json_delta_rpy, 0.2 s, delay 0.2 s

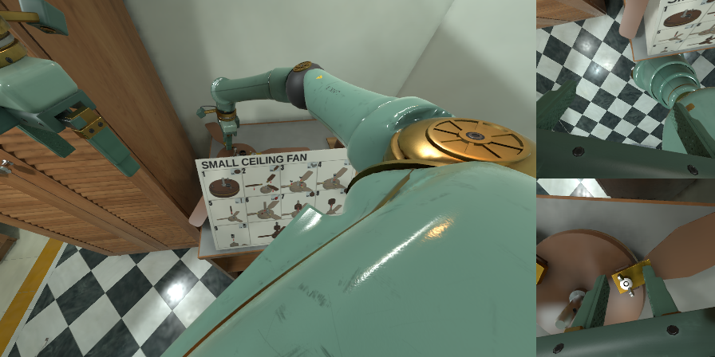R 602 -325 886, 6 15 -99, 92 -40 -1, 40. L 404 -4 1208, 0 0 -100, -89 -46 0, 110. Base. Head -46 54. Camera 106 -52 1396, 40 -42 -81, -72 -70 0

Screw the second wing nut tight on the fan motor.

{"right": {"position": {"x": -1.1, "y": -1.3, "z": 3.6}, "rotation": {"roll": -2.5, "pitch": 0.7, "yaw": 6.0}}}
